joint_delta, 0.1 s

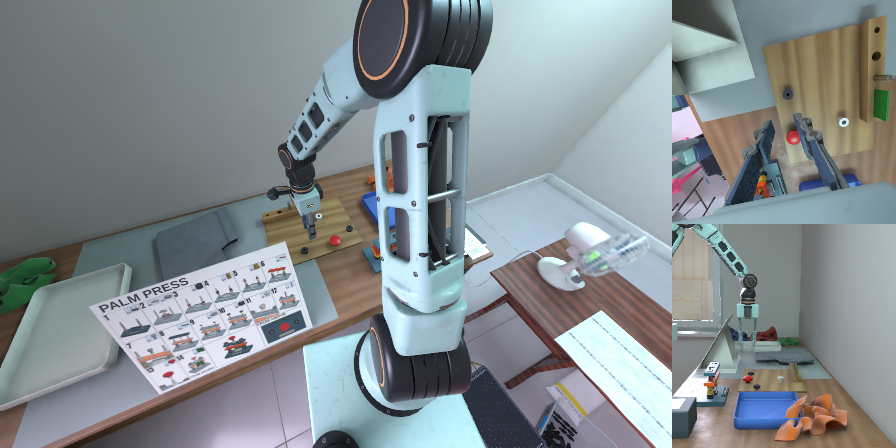R joints 6 29 25 114 -18 41 -72, 453 109 157, 0 -1 -100, 98 22 -1, 37. Torso joints 406. Base. Camera -5 119 736, 62 -13 -78, -21 -98 0

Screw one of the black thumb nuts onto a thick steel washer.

R456552481478474468541500 B500500500
